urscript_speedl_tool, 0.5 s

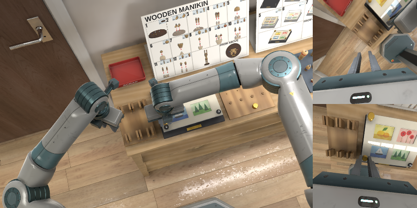R -23 1156 359, 0 100 0, 96 0 28, 21. L -212 1041 312, 0 100 0, 91 -1 -40, 29. Base. Camera 1233, -5 94 35, 100 5 0

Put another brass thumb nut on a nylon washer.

speedl(in_tool([-0.020, -0.001, 0.008, 0.00, 0.00, 0.00]), a=5) # right
rq_move(255) # right
speedl(in_tool([0.000, 0.000, 0.000, 0.00, 0.00, 0.00]), a=5) # left
rq_move(198) # left
set_base([0.000, 0.000, 0.000])
